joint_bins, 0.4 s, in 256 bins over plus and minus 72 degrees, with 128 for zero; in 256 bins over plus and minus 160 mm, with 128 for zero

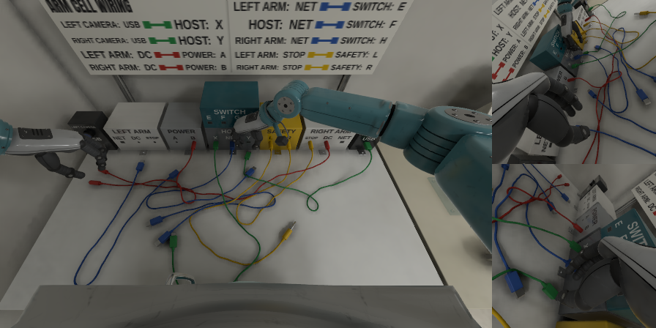R joints 78 21 -88 79 82 -46 -20, 529 -4 73, 8 -2 -100, 29 96 0, 28, tips 15 25 124, 24 68 126, 6 69 125. L joints 38 99 -44 121 112 -44 -36, 370 363 172, 0 0 -100, -64 77 0, 28, tips 15 -26 124, 24 -68 125, 6 -68 126. Torso joints 352. Base. Head 0 55. Camera 125 0 547, 57 0 -82, 0 -100 0

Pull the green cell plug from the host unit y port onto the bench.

120 125 125 121 118 137 134 75 128 128 128 128 128 128 128 127 128 128 128 128 128 128 128 128 74 128 128 128 128 128 128 128 128 128 128 128 128 128 128 128
